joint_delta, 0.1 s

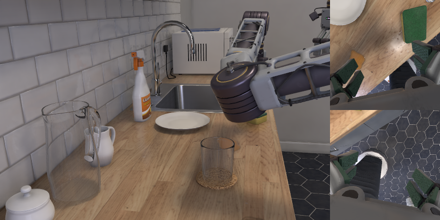R joints 97 42 -79 113 -79 102 -107, 470 -106 240, 0 0 -100, 0 -100 0, 112. L joints 64 37 -56 101 68 -110 67, 576 169 124, 5 4 -100, 25 -97 -3, 112. Torso joints 381. Camera -194 934 399, 83 -48 -29, -51 -86 -4

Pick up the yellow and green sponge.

R501500501500501500500500 L573449415406544555473500 T499
